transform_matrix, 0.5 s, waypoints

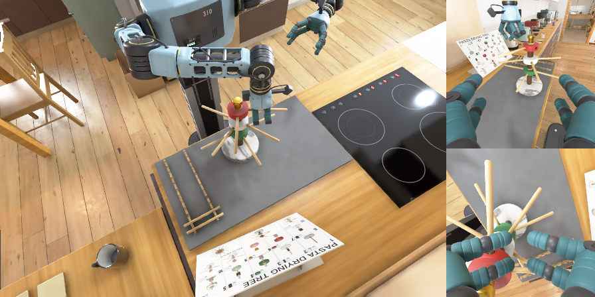R 506 34 312, 2 3 -100, 91 -42 0, 15, tips 19 -17 108, 19 15 107, -19 15 107, -19 -15 107. L 320 333 347, 41 -87 -26, -91 -42 -4, 100, tips 19 58 131, 19 -58 131, -19 -58 131, -19 58 131. Base. Camera 886 -229 939, -46 14 -88, 44 89 -9
right matrix: 0.416 0.909 0.017 0.506 0.908 -0.417 0.034 0.034 0.038 0.001 -0.999 0.312; gripper: 0.015; thumb: 0.019 -0.017 0.108; index: 0.019 0.015 0.107; middle: -0.019 0.015 0.107; ring: -0.019 -0.015 0.107
left matrix: 0.079 -0.907 0.413 0.320 -0.256 -0.419 -0.871 0.333 0.964 -0.037 -0.265 0.347; gripper: 0.100; thumb: 0.019 0.058 0.131; index: 0.019 -0.058 0.131; middle: -0.019 -0.058 0.131; ring: -0.019 0.058 0.131
base: 0.000 0.000 0.000

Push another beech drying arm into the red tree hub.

right matrix: 0.171 0.977 0.128 0.556 0.984 -0.176 0.027 -0.092 0.049 0.121 -0.991 0.321; thumb: 0.019 -0.017 0.109; index: 0.019 0.016 0.109; middle: -0.019 0.016 0.109; ring: -0.019 -0.016 0.109
left matrix: 0.079 -0.907 0.413 0.321 -0.257 -0.419 -0.871 0.332 0.963 -0.037 -0.266 0.347
